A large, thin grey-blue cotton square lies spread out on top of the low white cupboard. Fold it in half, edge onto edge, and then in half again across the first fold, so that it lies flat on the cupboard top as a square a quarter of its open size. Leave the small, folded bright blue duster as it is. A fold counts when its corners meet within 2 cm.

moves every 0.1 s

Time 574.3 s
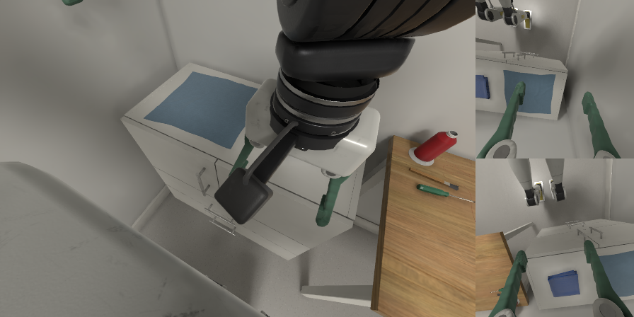C556 R515569278500600500412500547124e584478258 L413531359500600500412500547124e387456291

R500500500500500500491 L500500500500500500491
R499502505500504503500e504500498 L501504501500504500500
R496505514500510507483e511501497 L502510503501510499482e500499497
R495507520500514509500e516509500 L503515504501514499500e499499497
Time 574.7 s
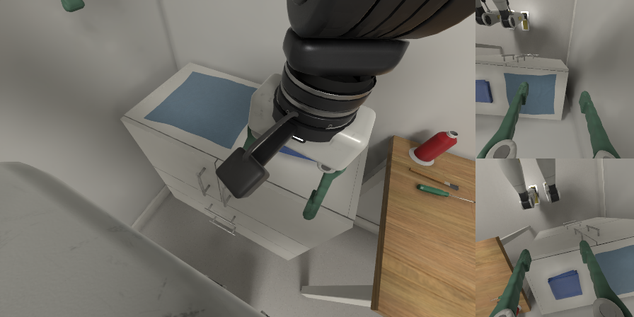C556 R514570282494600500417495556107e586478257 L414534360501600500417500556107e387456291

R495508521500515510490 L503516504501516499485
R493509522500516511500 L503518505501515499500
R492509522500516511489 L502519505501515499489
R493509523500515510500 L502520505501515500500
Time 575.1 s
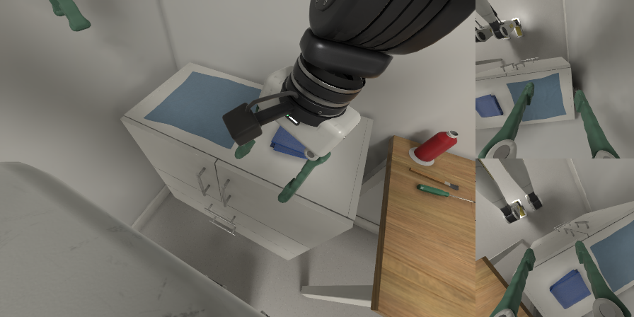C556 R510574291478598503435483574089e594486260 L415542362502600501433500574088e384458292

R493509523501515510490 L503520505501515499489
R493510523501515510500 L504521505501515499500
R492511524500515511490 L504522506501515499489
R492512525500515511500 L503522506501516499500
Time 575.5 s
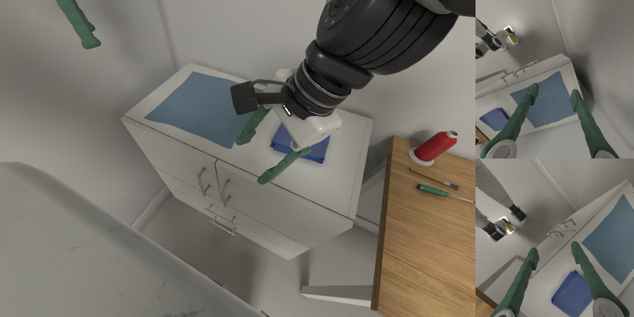C556 R507578302465593509456475586071e600497263 L417552365503600502451500587069e382462296

R492512525500515510489 L504523506501516499487e490515513
R491511526498515509500 L504524507501516500500e490517516
R490512527496516508487 L504526508501516500486
R489514529496516508500 L505527509501517500500
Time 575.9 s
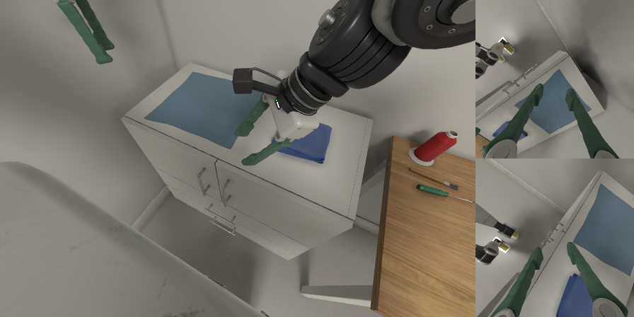C556 R503584313456589514481475595051e602508266 L419563368504600502475499597048e379468302

R489515529496516508487 L505528510502518500487
R490516529496516508500 L506529510502518500500
R490516529495515508488 L505530509501517500486
R489516528495515509500 L504531508501517501500
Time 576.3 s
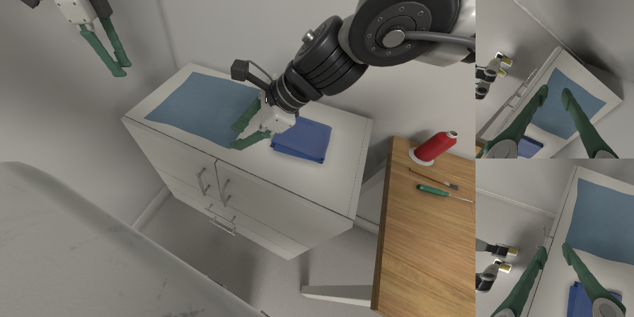C556 R498591327449584518507483598031e599519270 L421576372504600502502498600027e381472309

R490517526495516508496 L503532506502517500495
R492517522496514508500 L502533503501516500500
R493517519497511507500 L500534501500513501500
R494517518497509507500 L500536501500511502500
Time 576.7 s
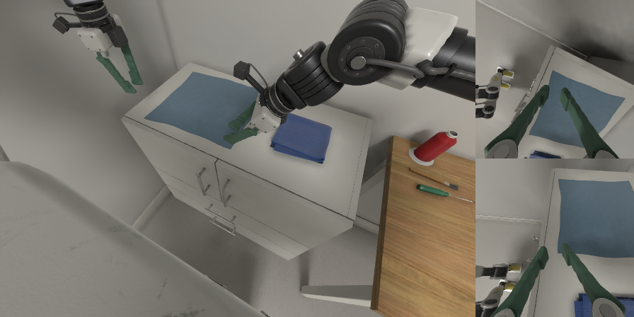C556 R495599336444579523527491596030e597530272 L421591373503600501524498597025e382477315

R494518517497508507500 L500537501500510502500
R495518516497508507500 L499538501499510501500
R495518514497508507500 L498539501499510501500
R496513509498506505500 L498529501500507501500
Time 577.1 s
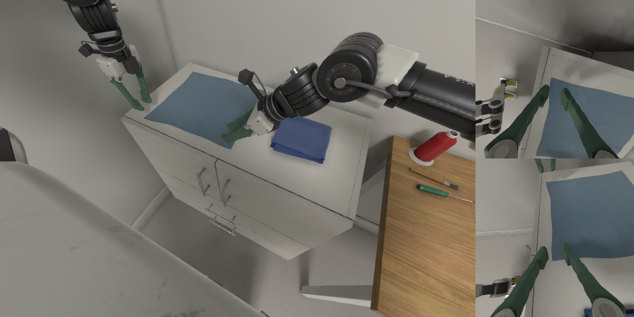C556 R493607342439575526538500592030e595540273 L421608374500600499539501592025e386484323

R499506503 L500512500
hold
L500499499
R500500500
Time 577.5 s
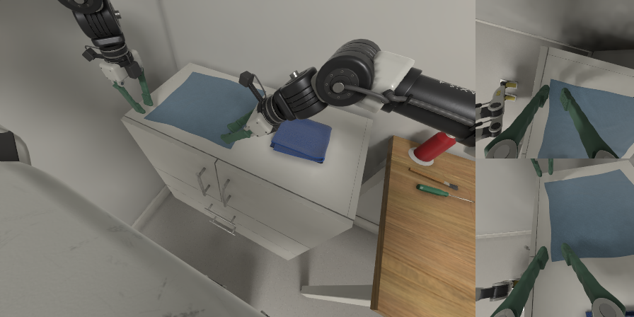C556 R493607343438574526540500592030e595542273 L421609374500600500540500592025e386486325

R501507501500501500500 L499507503
R502516501 L498516505
R502520501 L498521504
R501518501 L499518502
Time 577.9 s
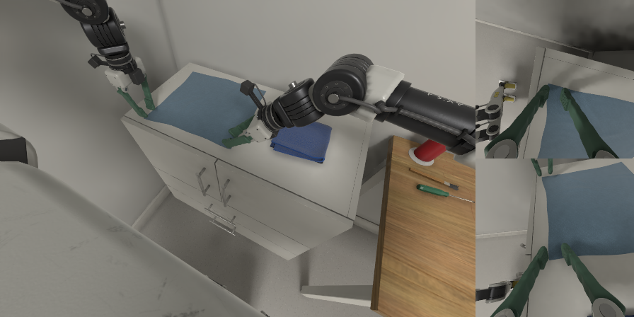C556 R493614343439574527540500592030e595545272 L420616375500600500540500592025e387489327

R500514500 L499513501
R500511499 L500510500
R500506500 L501506500
hold
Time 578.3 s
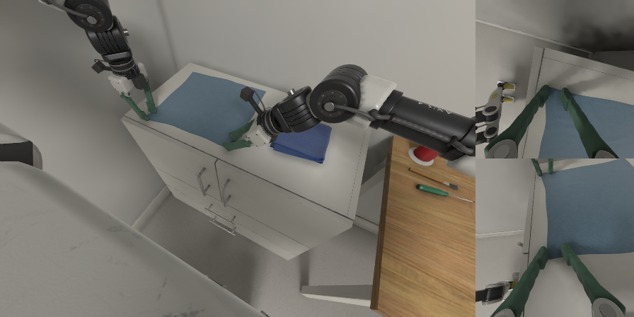C556 R493617344439574527540500592030e595548272 L420619376500600500540500592025e387492329

L500504500
hold
R500504500499500500493 L500504500500500500494
R501503501 L500503501
R501503503499500500490 L501503502500500500490
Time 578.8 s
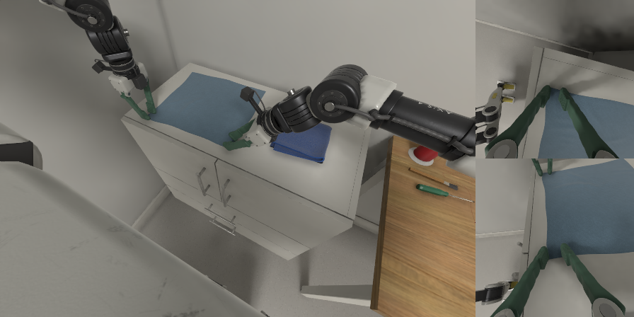C556 R493617344439574527540500592022e595548272 L420619376500600500540500592016e387492329

R501503504499500500490 L501502503
R501503503499500500490 L501502503500500500494
R502503504 L501502503
R502502504500500500495 L502502504500500500495
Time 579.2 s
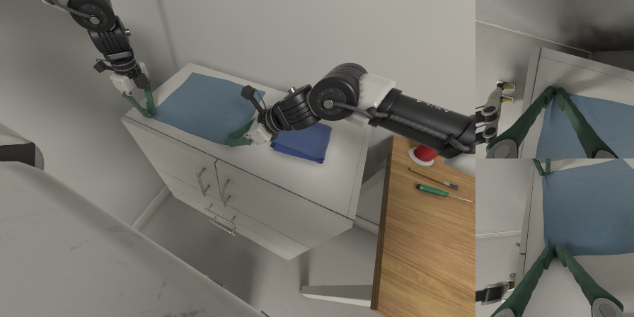C556 R494617345438574527540500592006e594548272 L421619377500600500540500592004e388492330

R502502504 L502502504
R502502504 L501501504
R502502504
R502501502 L500500501
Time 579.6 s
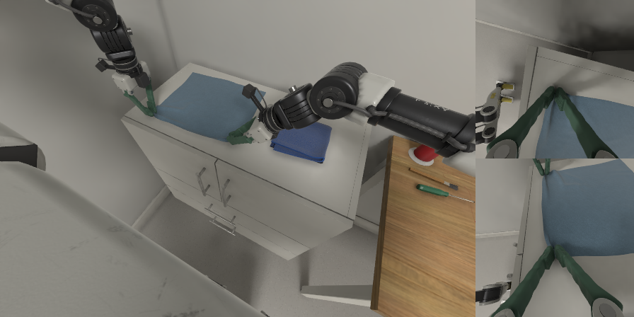C556 R494617347438574527540500592002e594547273 L422619378500600500540500592002e390492330

R501498501 L500497500
R501494500 L500494500
R500493500 L500494500
hold
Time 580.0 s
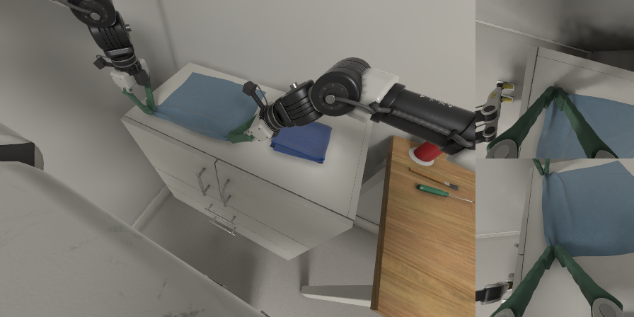C556 R495615347439574527540500591002e594546273 L422617378500600501540499592002e389491329

hold
hold
hold
hold
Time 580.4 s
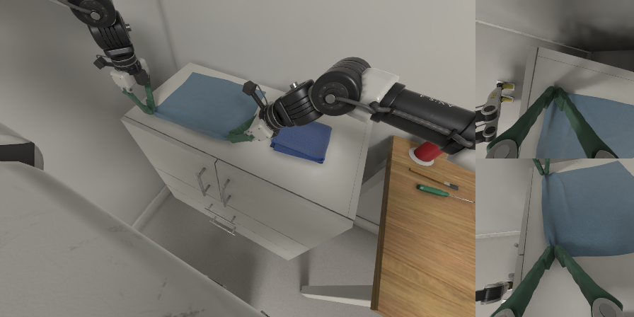C556 R495615347439574527540500592002e594546273 L422617378500600500540500592002e389491329

hold
hold
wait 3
R494481487 L494481487
R489463474501500501500 L488463475
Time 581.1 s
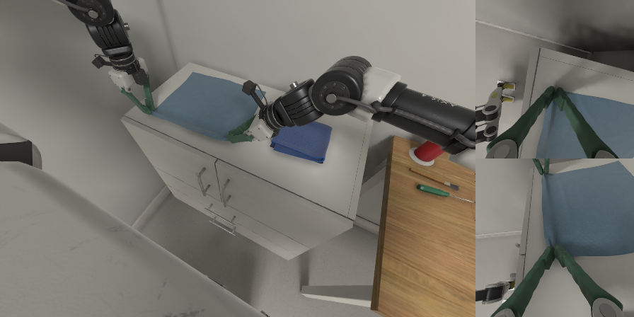C556 R493612344438574527540500592002e595545272 L420614376500600500540500592002e387489326

R488458471502500501500e515480495 L488458471e480474469
R490462475502500501500 L489462475
R492468481501500501500 L492468482
R493472485501500502500 L493472486
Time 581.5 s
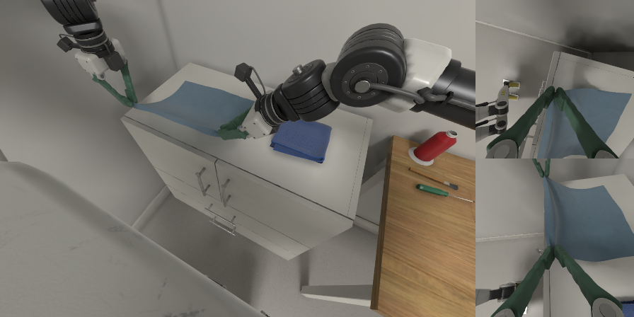C556 R489595334438572530541498591002e600537271 L416597366501600501540499592002e378479314

R493474487501500502500 L494474488
R495477489502500501500 L495476489
R497480492502500501500 L497481493
R498484494501500502500 L498484496
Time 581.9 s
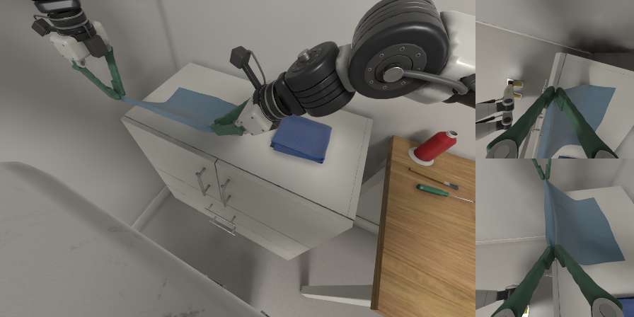C556 R487585329436570532541496591002e603533270 L414587361500600501540499592002e375474306

R498488497501500502500 L498488498
R499490498502500501500 L499491498
R499493499502500501500 L499494499
L500497501
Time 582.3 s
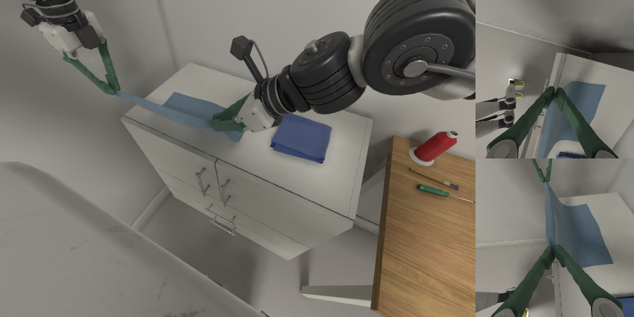C556 R487580328435568534542494591002e604531269 L413583360500600501540499592002e375472304

R502501504500500501500 L503501505
R505504510 L506505511
R508509516 L508508518
R509512521 L510511524
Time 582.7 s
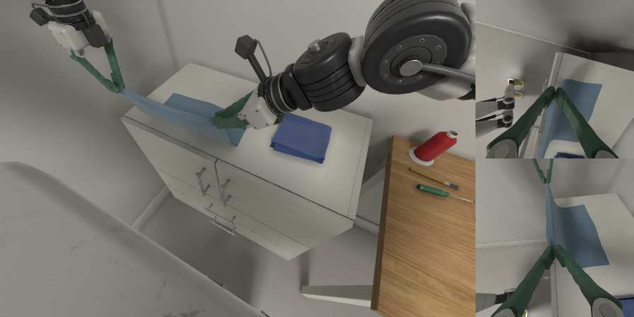C556 R488582332434567534542495591002e604533269 L416584365500600500540500592002e379473308

R511516525 L513516528
R512516526501501500500 L513517529
R508511517 L509511519
hold
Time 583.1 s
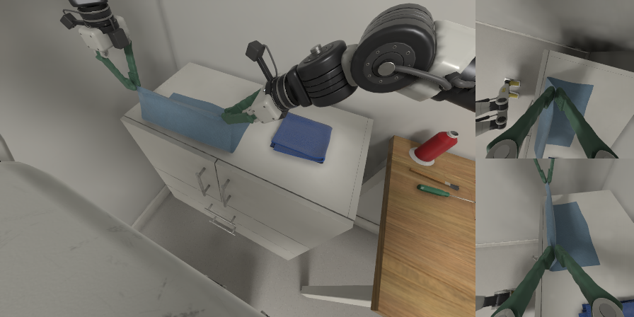C556 R493588341434567535542495590002e603536269 L420590375500600499540501592002e387476317

hold
L499499499
hold
hold
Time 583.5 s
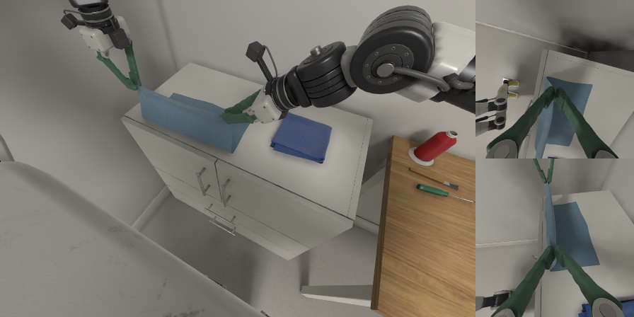C556 R493588341434567535543494590002e603537269 L421590376500600500540500592002e387476317

hold
hold
hold
hold
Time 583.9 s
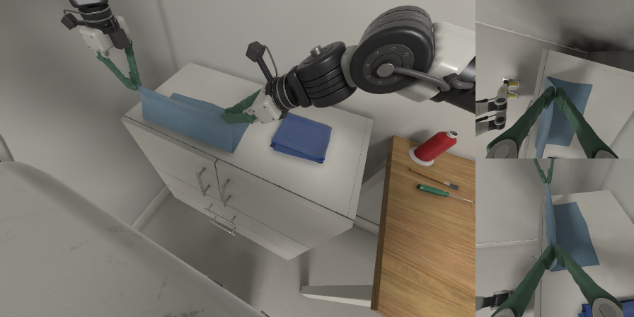C556 R493588341435567535543494590002e603537269 L421590376500600500540500592002e387476318

hold
hold
hold
hold
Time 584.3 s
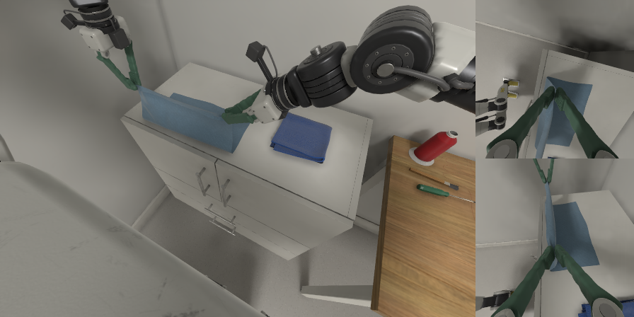C556 R493588341435567535543494590002e603537269 L421590375500600500540500592002e387476317

hold
hold
hold
hold
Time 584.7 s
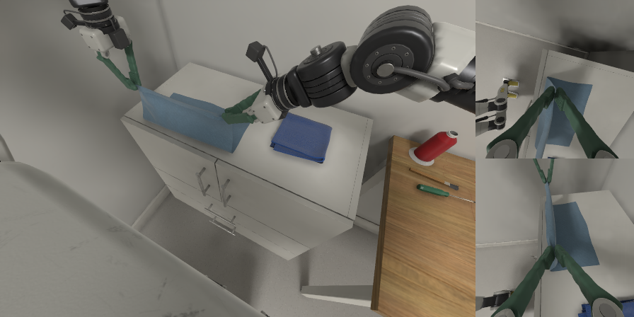C556 R493588341435567535543494590002e603537269 L421590375500600500540500592002e387476317

hold
hold
hold
hold
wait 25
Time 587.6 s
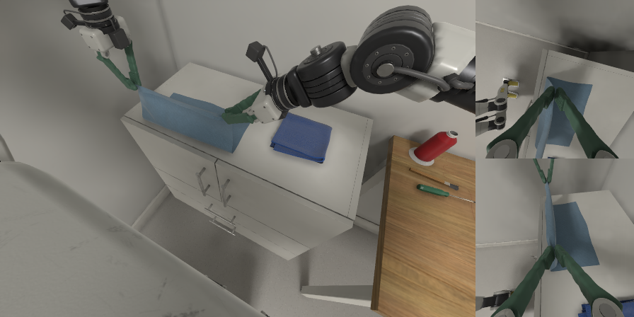C556 R493588341435567535543494590002e603537269 L421590375500600500540500592002e387476317

hold
hold
hold
hold
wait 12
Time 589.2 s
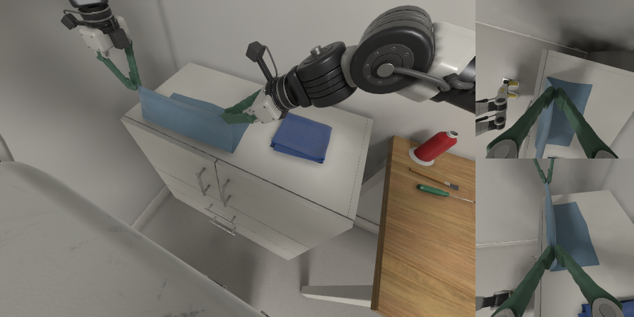C556 R493588341435567535543494590002e603537269 L421590375500600500540500592002e387476317

hold
hold
hold
hold
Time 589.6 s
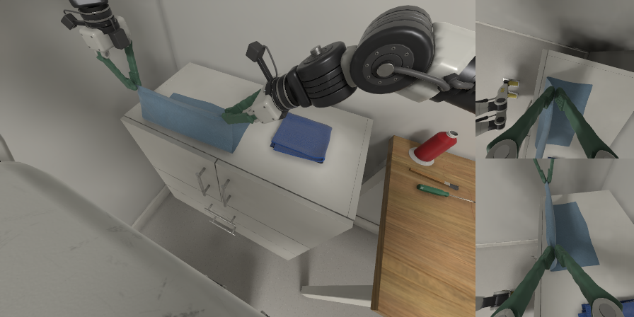C556 R493588341435567535543494590002e603537269 L421590375500600500540500592002e387476317

hold
hold
hold
hold
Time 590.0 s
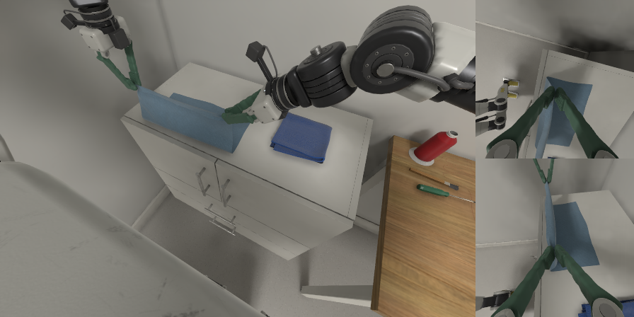C556 R493588341435567535543494590002e603537269 L421590375500600500540500592002e387476317

hold
hold
hold
hold
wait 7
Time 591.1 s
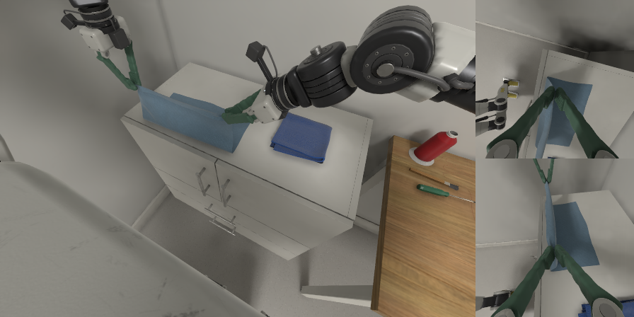C556 R493588341435567535543494590002e603537269 L421590375500600500540500592002e387476317

hold
hold
hold
hold
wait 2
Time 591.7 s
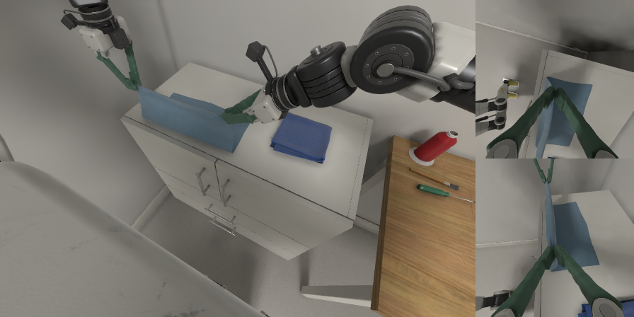C556 R493588341435567535543494590002e603537269 L421590375500600500540500592002e387476317

R509510509501500502500 L510511510
R518521518502500504500 L520522521e520516525
R521527522502500505500 L522527526e520523528
R518526523502500505500 L518526526e519521524
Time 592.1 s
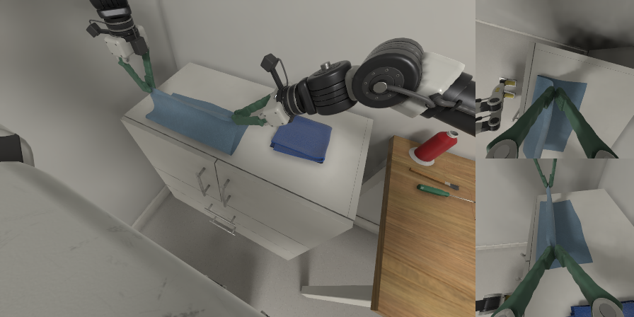C556 R499597348431562537543494590002e606543267 L428599384500600499540501592002e393482326

R512526522503500504500 L513525524e520520522
R510525523503500504500 L511525523e516523520
R510524522502500504500 L509524523e511526518
R510522521502500504500 L508522522e513523516
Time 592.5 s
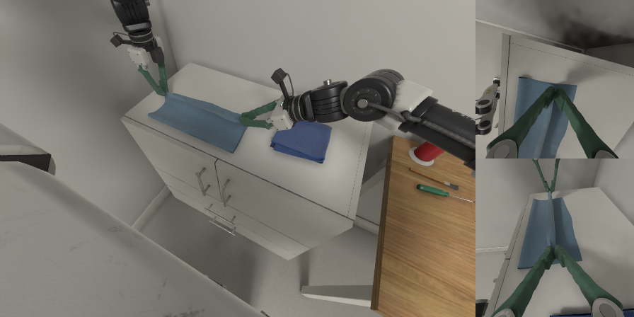C556 R504608358427557538543494590002e604552267 L433610394500600500540500592002e402492335

R508518518 L507519518
R506515515501501501500 L507515514
R505511512501501501500 L506511512
R505509510 L505508510e507511506
